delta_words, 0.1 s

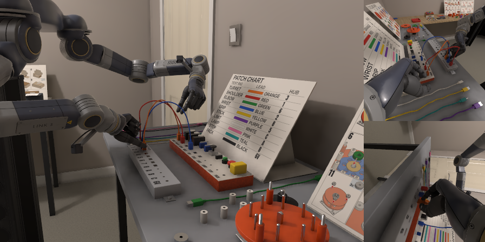R -127 262 825, 73 62 29, -33 -5 94, 1, tips 13 35 123, 16 57 125, 7 45 63, -10 43 56, -22 42 51. L -3 190 1021, -53 82 -21, -36 0 93, 11, tips 15 -28 125, 15 -66 125, 6 -43 74, -10 -40 66, -21 -39 59. Base. Camera 316, 0 22 98, 100 0 0

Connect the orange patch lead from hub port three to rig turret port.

R right 4 down 14 near 2 tipnear 1 close 1t506527488i506472486m500500500r500500500l500500500 L right 1 close 1t500500500i501500500m500500500r500500500l500500500 B500500500
